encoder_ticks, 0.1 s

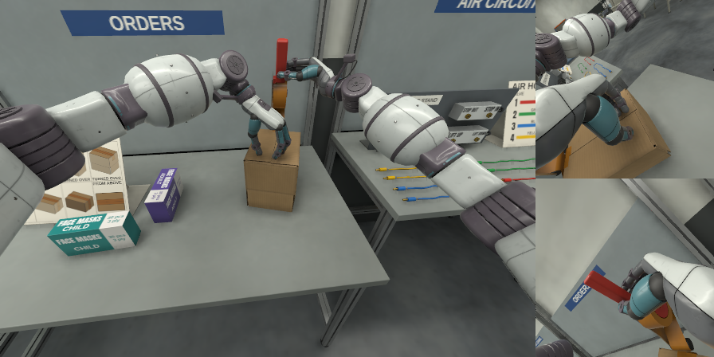R joints 100 32 -54 72 119 -20 25, 1005 -53 424, 14 99 -7, 97 -12 23, 16, tips 20 40 153, 30 76 154, 5 78 154. L joints 119 26 -82 70 118 -78 -61, 816 -1 229, 0 1 -100, 24 97 0, 34, tips 21 -31 153, 30 -84 154, 6 -86 155. Torso joints 388. Base. Head 0 38. Camera 236 0 571, 79 0 -61, 0 -100 0
3186,2417,1437,2864,3406,1825,2335,16,20,40,153,30,76,154,5,78,154,3407,2340,1113,2849,3395,1161,1352,34,21,-31,153,30,-84,154,6,-86,155,388,0,0,2048,2047,2480

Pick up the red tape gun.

3192,2425,1423,2874,3424,1837,2325,1,19,67,144,29,60,148,6,67,150,3400,2341,1112,2848,3394,1165,1346,35,22,-30,153,30,-85,154,6,-86,154,386,0,0,2048,2048,2480
